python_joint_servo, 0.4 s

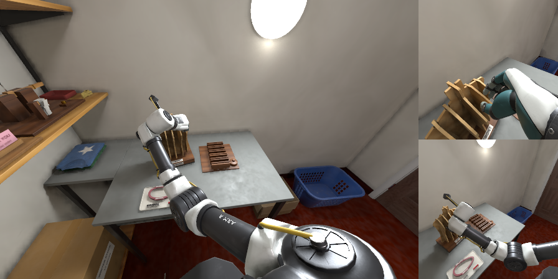R joints 50 -11 72 -49 -80 97, 688 -247 310, 67 0 -74, 5 -100 4, 15, tips 15 32 124, 21 62 125, 4 62 125, -12 63 121, -27 64 109. Torso joints 361. Base. Head -33 36. Camera 80 -50 696, 66 -44 -61, -54 -84 2
arm.servo_j([0.876, -0.193, 1.250, -0.852, -1.405, 1.689])
arm.gripper.move(0.015)
arm.move_thumb(0.015, 0.032, 0.124)
arm.move_index(0.021, 0.062, 0.125)
arm.move_middle(0.004, 0.062, 0.125)
arm.move_ring(-0.012, 0.063, 0.121)
arm.move_little(-0.027, 0.064, 0.109)
torso.move(0.361)
base.move(0.000, 0.000, 0.000)
head.move(-0.575, 0.629)

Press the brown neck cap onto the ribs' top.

arm.servo_j([0.800, -0.035, 1.409, -0.592, -1.454, 1.390])
arm.gripper.move(0.019)
arm.move_thumb(0.015, 0.029, 0.124)
arm.move_index(0.021, 0.063, 0.125)
arm.move_middle(0.004, 0.064, 0.125)
arm.move_little(-0.027, 0.066, 0.109)
base.move(0.000, 0.000, -0.001)
